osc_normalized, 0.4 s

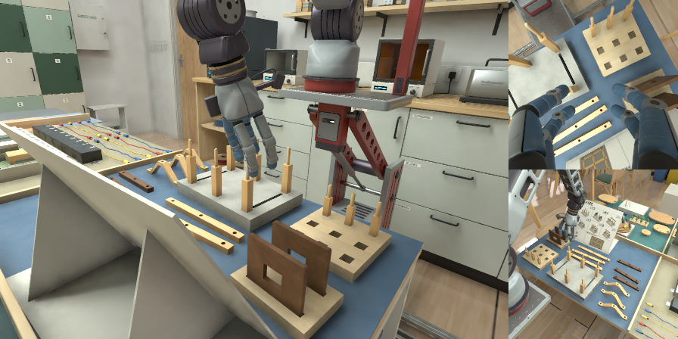R 702 121 176, -29 11 -95, 45 89 -4, 63, tips 19 -43 147, 18 36 147, -18 36 147, -18 -37 147. Base. Camera 1093 470 356, -70 -62 -36, -67 74 3

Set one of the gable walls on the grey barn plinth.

[0.065, 0.184, 0.013, -0.088, -0.080, -0.391, 0.43, 0.000, 0.074, 0.000, 0.000, -0.046, 0.001, 0.000, -0.046, 0.001, 0.000, 0.048, 0.001, 0.000, 0.000, 0.000]
